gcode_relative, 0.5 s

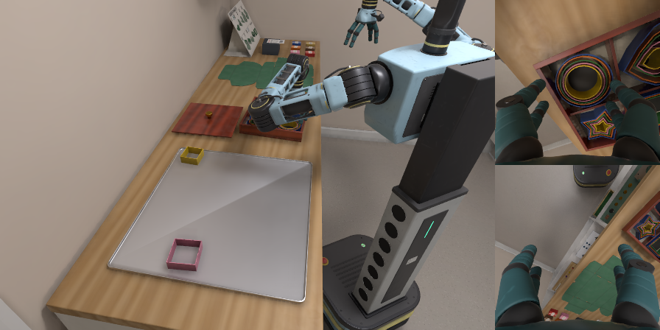R 542 -182 1160, 0 0 -100, 0 100 0, 112, tips 19 -66 131, 19 66 131, -19 66 131, -19 -66 131. L 431 202 936, 0 0 -100, 87 49 0, 90, tips 18 54 131, 19 -53 131, -19 -53 131, -19 53 132. Base. Camera -546 816 1589, 72 -30 -63, -39 -92 0

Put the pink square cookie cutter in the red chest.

T1 G91 G1 X-1.0 Y1.0 Z0.7
T2 G91 G1 X-0.6 Y1.5 Z0.4 A0.0 B0.0 C0.0 S90.9
